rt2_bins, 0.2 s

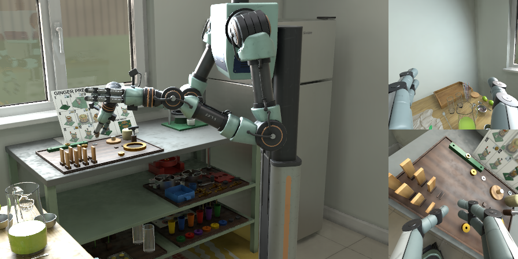R 602 -364 137, 34 -45 -83, -40 -86 31, 16, tips 0 -17 145, 12 16 146, -12 16 147. L 549 251 418, 100 -2 8, -1 -98 -18, 126, tips 0 75 145, 12 -74 147, -12 -74 147. Base. Camera 404 1561 650, -11 -96 -26, -99 12 -1

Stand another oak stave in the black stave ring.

0 138 142 121 150 103 69 222 128 128 128 128 128 128 128 128 128 128 128 128 128 128 128 0 128 128 128 128 128 128 128 128 128 128 128 128
